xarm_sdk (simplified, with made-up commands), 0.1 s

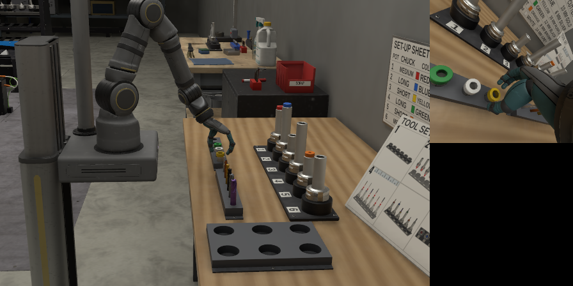R 385 124 61, 0 0 -100, 93 -37 0, 45, tips 13 10 105, 20 67 105, 5 68 105. Base. Camera 211 -1543 616, 9 95 -30, 100 -9 2
arm.set_servo_cartesian([384.9, 123.7, 60.9, -179.8, -0.1, 68.1])
arm.set_gripper_position(470)
arm.move_thumb(12.8, 10.3, 104.9)
arm.move_index(20.1, 67.3, 105.1)
arm.move_middle(5.2, 67.7, 105.1)
base.move(0.0, 0.0, 0.0)

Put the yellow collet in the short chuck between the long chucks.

arm.set_servo_cartesian([385.6, 124.2, 51.2, -179.8, -0.1, 68.1])
arm.set_gripper_position(472)
arm.move_thumb(13.3, 10.7, 104.9)
arm.move_index(20.1, 67.8, 105.9)
arm.move_middle(5.3, 68.1, 105.2)
